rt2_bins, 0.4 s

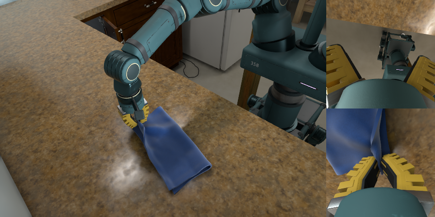R 743 -196 34, -1 0 -100, 98 -22 -1, 2. L 476 278 227, 0 0 -100, 0 -100 0, 87. Camera 974 227 550, -44 -55 -71, -72 69 -9

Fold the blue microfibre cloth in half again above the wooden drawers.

0 128 128 127 128 129 128 179 128 128 128 128 128 128 1
